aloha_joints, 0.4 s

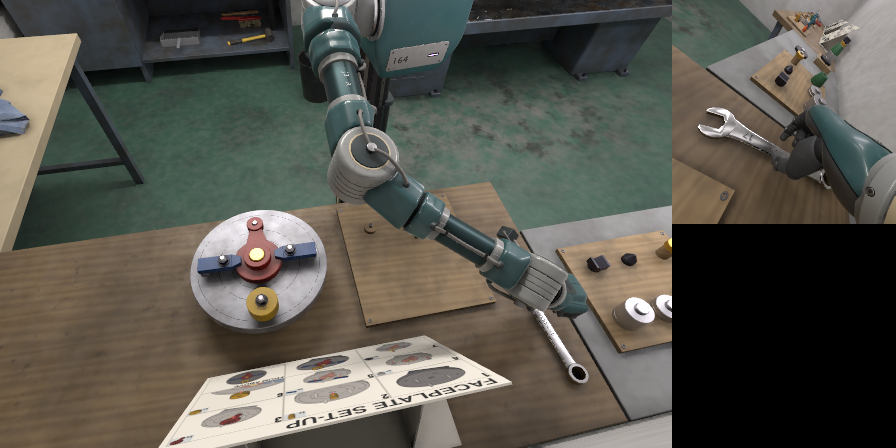R joints 77 11 -97 55 121 -47 -60, 609 121 24, 0 8 -100, 5 100 8, 15, tips 15 26 124, 15 68 126, 6 43 74, -10 40 66, -22 39 60. Torso joints 751. Base. Camera 780 -385 734, -55 19 -82, 30 95 2
[1.336, 0.186, -1.695, 0.968, 2.112, -0.820, -1.045, 0.16, 0.015, 0.026, 0.124, 0.015, 0.068, 0.126, 0.006, 0.043, 0.074, -0.010, 0.040, 0.066, -0.022, 0.039, 0.060, 0.751, 0.000, 0.000, 0.000]

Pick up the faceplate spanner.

[1.324, 0.160, -1.674, 0.917, 2.123, -0.861, -1.109, 0.15, 0.015, 0.025, 0.124, 0.015, 0.068, 0.126, 0.006, 0.043, 0.074, -0.010, 0.041, 0.066, -0.021, 0.039, 0.060, 0.751, 0.000, 0.000, 0.000]
